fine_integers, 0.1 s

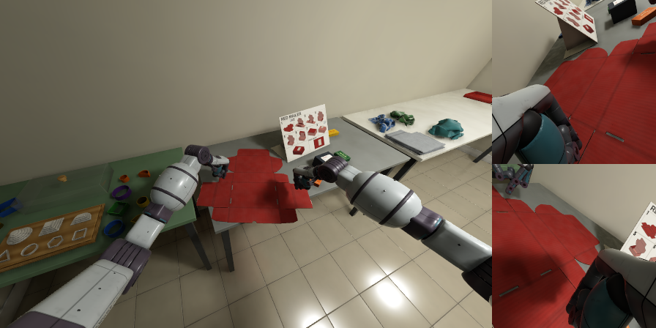R 713 -273 852, 0 0 -100, 92 40 0, 0, tips 30 54 100, 26 60 154, 9 55 93. L 804 131 838, -1 1 -100, -81 59 1, 0, tips 30 -54 100, 26 -59 153, 8 -54 93. Base. Head 0 42. Camera 157 0 1516, 74 0 -67, 0 -100 0
71333,-27330,85177,17199,26248,-15,0,2982,5405,10008,2573,6004,15375,852,5465,9304,80419,13057,83779,14191,-28012,-228,0,3004,-5369,10009,2607,-5936,15347,805,-5409,9293,0,0,0,-18,7348

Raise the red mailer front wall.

67236,-25123,85277,17880,25789,-16,0,2964,5447,9982,2546,5980,15392,851,5463,9291,79917,10959,83779,13331,-28437,-229,0,3016,-5463,9960,2590,-6069,15357,803,-5408,9281,14,-4,2,-20,7348
